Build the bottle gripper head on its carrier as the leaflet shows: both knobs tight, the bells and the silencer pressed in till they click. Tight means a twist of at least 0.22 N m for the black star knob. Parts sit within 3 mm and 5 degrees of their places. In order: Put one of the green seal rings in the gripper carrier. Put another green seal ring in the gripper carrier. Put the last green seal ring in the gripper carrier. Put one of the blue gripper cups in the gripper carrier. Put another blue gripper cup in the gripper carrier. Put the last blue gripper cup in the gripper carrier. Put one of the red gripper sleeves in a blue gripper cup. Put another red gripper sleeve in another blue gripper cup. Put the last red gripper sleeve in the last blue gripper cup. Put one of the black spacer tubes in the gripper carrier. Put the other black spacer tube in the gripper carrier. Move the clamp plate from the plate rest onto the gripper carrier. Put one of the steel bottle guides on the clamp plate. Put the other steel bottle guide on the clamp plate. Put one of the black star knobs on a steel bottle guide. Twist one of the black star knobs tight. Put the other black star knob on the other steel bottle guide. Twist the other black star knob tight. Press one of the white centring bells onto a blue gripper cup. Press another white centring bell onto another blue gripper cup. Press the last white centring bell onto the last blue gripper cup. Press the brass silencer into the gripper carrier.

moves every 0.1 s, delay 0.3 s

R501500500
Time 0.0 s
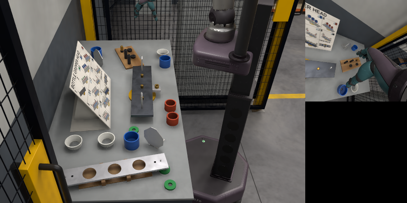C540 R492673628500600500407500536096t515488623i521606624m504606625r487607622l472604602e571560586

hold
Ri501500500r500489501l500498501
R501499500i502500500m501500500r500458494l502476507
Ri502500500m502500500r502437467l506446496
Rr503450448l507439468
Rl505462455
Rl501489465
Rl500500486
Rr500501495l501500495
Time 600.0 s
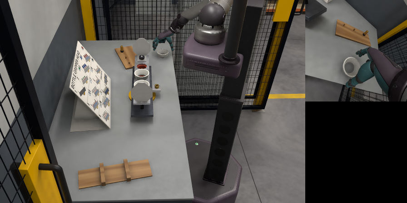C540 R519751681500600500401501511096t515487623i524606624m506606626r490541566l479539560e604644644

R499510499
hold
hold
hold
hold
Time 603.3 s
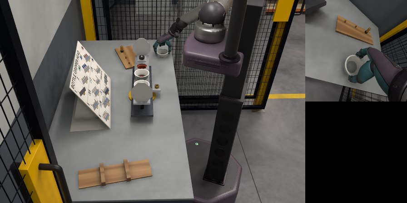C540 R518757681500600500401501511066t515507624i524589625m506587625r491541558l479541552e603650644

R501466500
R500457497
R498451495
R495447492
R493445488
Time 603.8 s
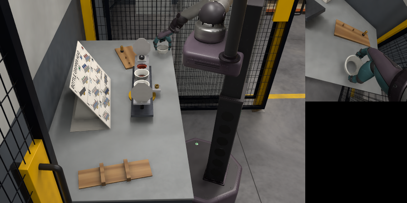C540 R518748682500600500401500511066t515507624i524589625m506587625r490542556l478542551e604644644

R492444486
R492443485
R492444484
R492445482e502459484
R490448479
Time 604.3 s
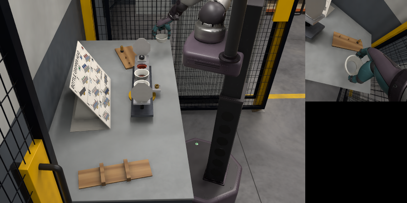C540 R516725678500600500401500511066t515507624i524589625m506587625r490542556l478542551e605625641

R488451475500499500500
R485458469500498500500
R483464463500497500500
R482467459500497500500
R481468457499497500500
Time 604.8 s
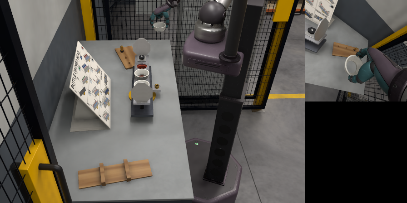C540 R512703670500600500401500510066t515507624i524589625m506587625r490542556l478542551e604606634

R481469456499497500500
R481471455499497500500
R482476454500497500500
R482481452500497500500
R482490450500497500500
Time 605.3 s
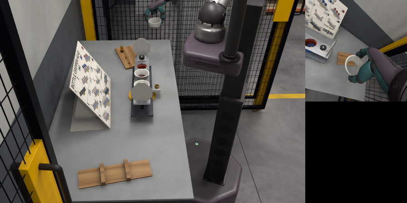C540 R504689653501600500400501506066t515507624i524589625m506587625r490542556l478542551e600591627

R483498448500497500500
R483502447500497500500
R484503447
R484503447499497501500
R486504447
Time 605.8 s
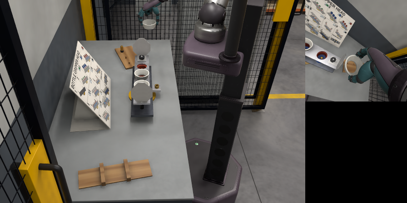C540 R496684632501600500400501502066t515507624i524589625m506587625r490542556l478542551e593579619

R487508451500497500500
R488514456500498500500
R489523464
R491532471
R494542479500499500500
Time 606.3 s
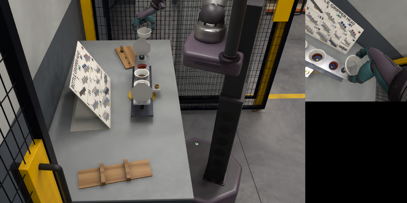C540 R490686610501600500400501498066t515507624i524589625m506587625r490542556l478542551e579570612

R496548484
R498551491
R500550497
R502547500
R503543501
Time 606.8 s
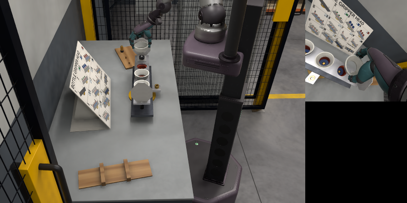C540 R486702599501600499400501497066t515507624i524589625m506587625r490542556l478542551e555571613

R502535501
R501527501
R501516501
hold
R501502499
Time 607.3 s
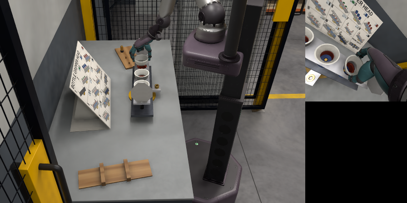C540 R486721599501600499400501497066t515507624i524589625m506587625r490542556l478542551e537585623

hold
hold
hold
hold
hold
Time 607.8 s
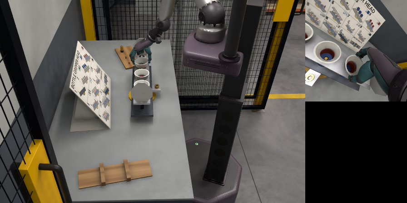C540 R486724600501600500400501497066t515507624i524589625m506587625r490542556l478542551e534590626

R501499500
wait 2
R501500501
R501500502t500520499r500501500
R502501503
R502501503
hold
R501501501
R501501500
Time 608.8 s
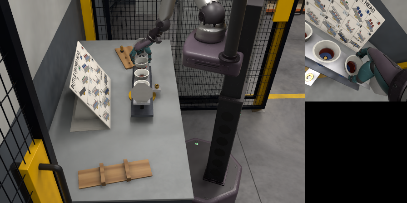C540 R486724600501600500400501497066t515507624i524588625m506587625r490543556l478542551e534590626

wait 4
R501500499
hold
R501501499
R501501499
R501502499
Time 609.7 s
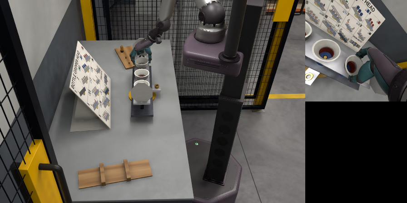C540 R486725601501600500400501497066t514507624i524588625m506587625r490543556l478542551e534590627

R501502500
R501502500
R501502500
R500502500
R500503500
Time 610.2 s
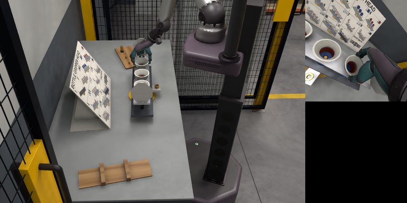C540 R487726600501600500400501497066t514507624i524588625m506587625r490543556l478542551e534591627

R501503501
R501499500t502521498
R501499501
hold
hold
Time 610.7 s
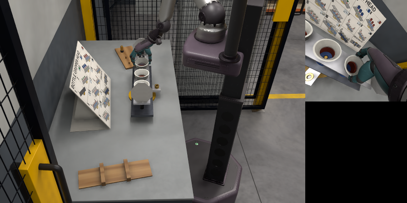C540 R486726600501600500400501496066t515507624i524588625m506586625r490543556l478542551e533592627

hold
hold
hold
R501499501499500500500
R501499502497500500500
R500499502496500501500
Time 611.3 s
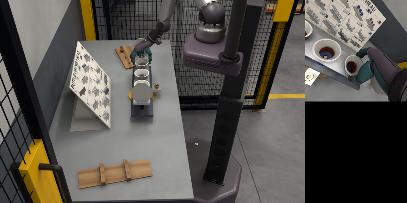C540 R487726600501600500400501497065t515507624i524588625m506586625r490543556l478542551e534591627

R500499501496500501500
R500499501496501501500
R500499500496500500500
R501500500
hold
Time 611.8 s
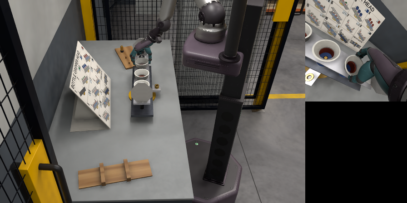C540 R486725601500600496400500497065t516507624i524588625m506586625r490543556l478542551e537592630

Rt500521499
hold
hold
R501500498
hold
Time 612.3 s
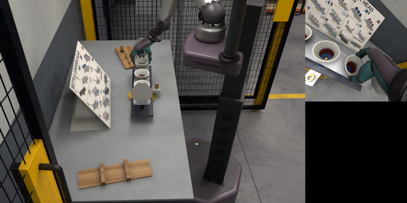C540 R486725601500600493400500497066t515507624i524588625m506586625r490543556l478542551e540594632

R501500497
R501501498
hold
hold
hold
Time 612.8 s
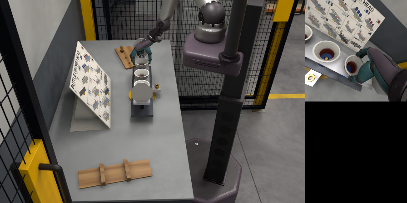C540 R486725601500600493400500497066t515507624i524588625m506586625r490543556l478542551e540594632

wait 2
R500500500
R500501500
R501502500
hold
R501502499
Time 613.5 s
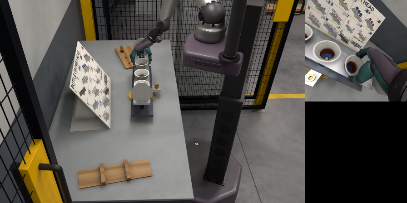C540 R486726600500600493400500497066t515507624i524588625m506586625r490543556l478542551e540594632

R500502499
hold
R500501499
R501502499
R501503500
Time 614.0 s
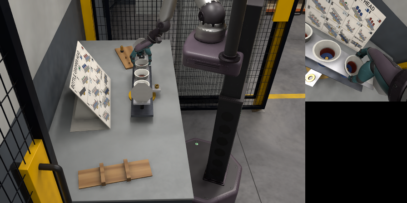C540 R486727600500600493400500497066t515507624i524588625m506586625r490543556l478542551e539595632

hold
R502503500
R501499500
hold
hold
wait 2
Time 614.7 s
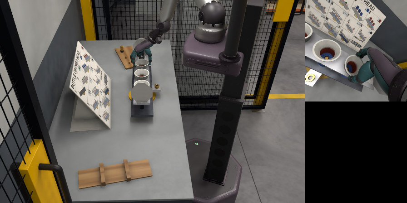C540 R486727601500600493400500497065t515507624i524588625m506586625r490543556l478542551e539595633

hold
hold
R501499499
R501498499
hold
R501497499
hold
R501499499
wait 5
Rt502515499i499492500m501494499
Rt500504500i500498500m500498500
Rt500499500i500501500m500501500
Rt500497500i500503500m500503500
Rt500495500i500505500m500506500
Rt501483498i500514499m500519499r500498503l500499501
R500500500t501483498r500498507l500498505
Rt501489499i500507500m501511500r500498506l500499504
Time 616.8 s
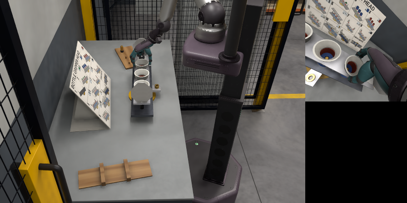C540 R487727600500600493400500497071t514504624i524591625m506589626r490543556l478542551e539595632

Ri500504499r500500502l501499506
Rr500500502
Rm500499500r500500502l501499504
Rl500500502
Rr500500502l500500501
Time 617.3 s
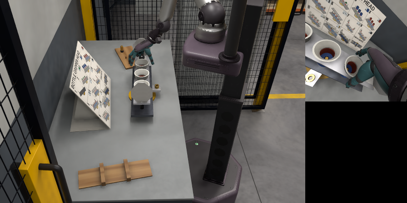C540 R486727600500600493400500497096t515487623i524605625m506607626r490541562l479540557e539595632

Rr500500502
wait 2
R500498499
R500493499
R500486499
R501478500
R502470499501501500500
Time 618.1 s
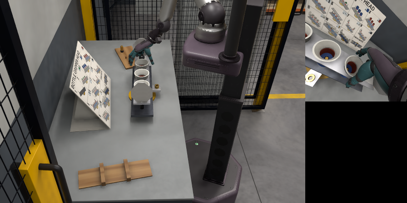C540 R486727600500600493400500497096t515488623i524606624m506606625r490540566l479539559e539595632

R502463497503501500500
R501459495505502500500
R501460494505501500500
R500465495505501500500
R501477497503501500500
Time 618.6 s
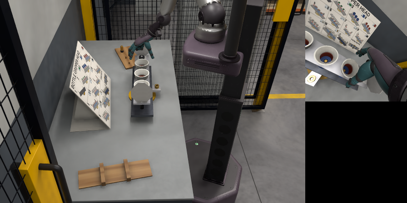C540 R486716600500600495400500498096t515488623i524606624m506606625r490540566l479539559e543586626

hold
hold
hold
R500498500t500501500i500498501m500499500
R499492502500501500500t500512502i500483502m500488500
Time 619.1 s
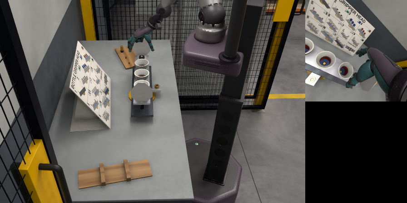C540 R486705599500600500400500499096t515488623i524606624m506606625r490540566l479539559e547573613

R497484505500503500500i500484501
R494474509500505500500t500513501i500488500m500489500
R492467512500507500500t500508500i500490500m500488500
R488463516500509500500t500506499i500488500m500488500
R485465522500512500500t500507500i500489500m500488500
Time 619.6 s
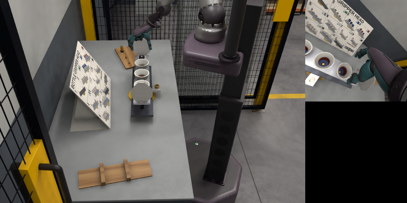C540 R485702600500600500400500501080t515498625i524590626m506595626r490540566l479539559e549571611

R481473531500515500500t500510500i500496500m500495500
R479483539500517500500t500511500i500497500m500495500
R478491545500519500500t500501500i500497500m500498500
R479496549500520501500t500506499i499494499m500493499r500500498l500500499
R481499551501521501500t500501500i500499500m500498500r500500501l500500501
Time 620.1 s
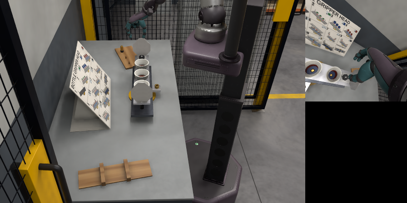C540 R479688609500600500402500518053t515512625i524578626m506580626r490540566l479539559e556564601

R482501552501521500500t500510499i500497500m500496499r500500499l500500499
R482502552501521500500t500501500i500503500m500501500r500500501l500500501
R482503553501521500500
R483508552501520500500
R484513550501519500500
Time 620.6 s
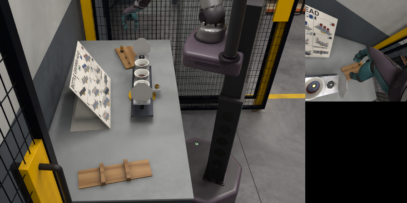C540 R470688630500600499411501546039t515520624i524573625m506575625r490540565l479539559e545565598

R485521547501518500500
R486527545501518500500
R487534542501518500500
R489538541501517500500
R490540540501517500500
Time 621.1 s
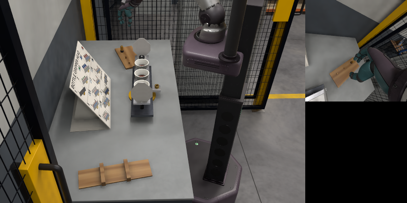C540 R462693651500600499428501569043t515518624i523576625m506576625r490540566l479539560e528572597

R492539541501517500500
R491538542501517500500
R490539542501517500500
R489541540501515500500
R490543537501512500500
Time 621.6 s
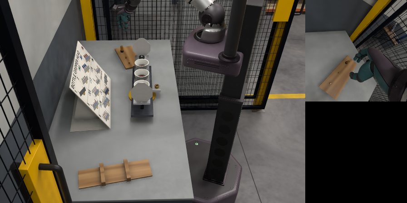C540 R457709669500600499448501585043t515518624i523576625m506576625r490540566l479539560e508588599

R491545531500508500500
R493547527
R496546519
R497544512
R499536506501500501500
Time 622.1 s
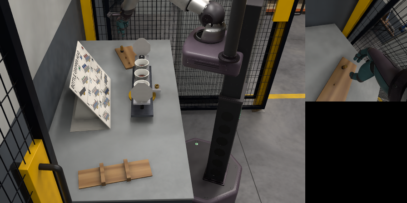C540 R452727685500600499464501593043t515518624i523576625m506576625r490540566l479539560e494612603

R499527503
R500515501
hold
R501501500
hold
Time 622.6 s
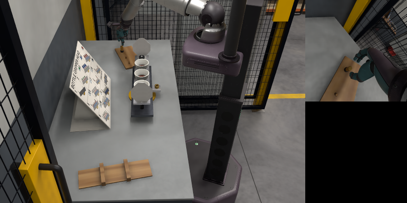C540 R450743690500600499465501594043t515518624i523576625m506576625r490540566l479539560e492629608

hold
R501503499
R502508498
R502514497
R502517497
R501517498
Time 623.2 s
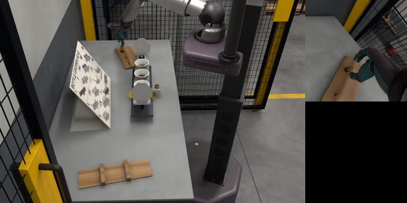C540 R450744690500600500465500594043t515518624i523576625m506576625r490540566l479539560e492631608

R501515498
R501508499
hold
R501500499
hold
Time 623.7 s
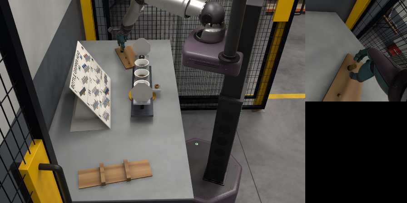C540 R451751689500600500465500594043t515518624i523576625m506576625r490540566l479539560e491636609

hold
Rt500505500i500496500m500495500
hold
Ri500496500m500495500
Rt500504500i500496500m500495500
Rt500504500i500496500m500495500
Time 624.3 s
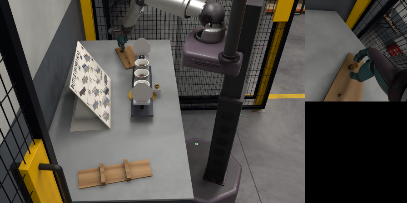C540 R451752689500600500465500594039t515520624i523574625m506574625r490540566l479539560e491637609

Ri500496500m500495500
Rt500504500i500496500m500495500
Rt499504500i500496500m500495500
Rt499504500i500496500m500495500
Rt500504500i500496500m500495500
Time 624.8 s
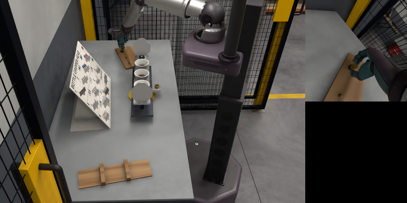C540 R451752689500600500465500594026t516526624i523568625m506566625r490540566l479539560e491637609

Rt500504500i500496500m500495500
Rt500504500i500496500m500495500
Rt500502500i500496500m500497500
Rt500499500i500495500m500500499
Rt500502499i500499500m500498499
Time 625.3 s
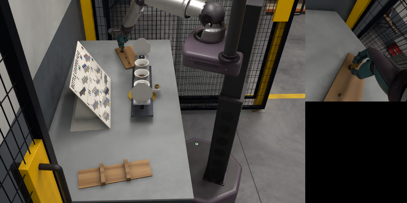C540 R451752689500600500465500594014t515531625i523562625m506558626r490540566l479539560e491637609

Rt501509497i500498499m500496498r500500499l500500499
Rt501515496i499497498m500493498r500500497l501500497
Ri499495498
Rr500500497l501501497
Ri499494498m499493497r500500497l501500497
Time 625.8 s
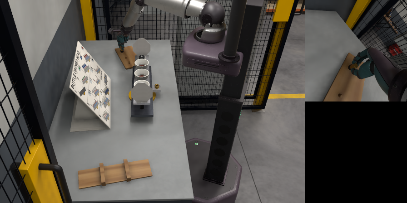C540 R451752689500600500465500594011t515532624i524559625m506557625r490540565l478539559e491637609

hold
Rr500500497l500500498
Rt501513496l500500498
Ri499493498r500501497l500500498
Rl500501498
Rm500493497r500501498
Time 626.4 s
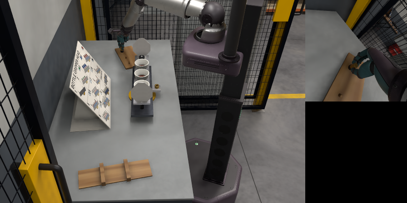C540 R451752689500600500465500594010t516533624i524560625m506556625r490540560l479539555e491637609

Rt501516495i498492497m500492496l500501499
R501498500t501519493i498490496m499490495r499501499l500501499
R500496500t501520493
R500495500t501521492i498490496r500501499l500501499
R500494500i497489496m500491495r500501499
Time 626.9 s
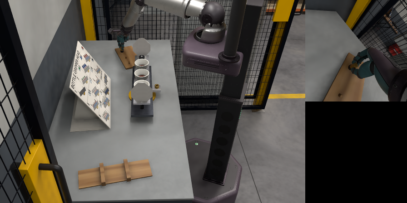C540 R451752689500600500465500594009t516534624i524559625m506556625r490541557l479541552e491637609

R501493499
R501491499
R501490499
R501488499
R501487500
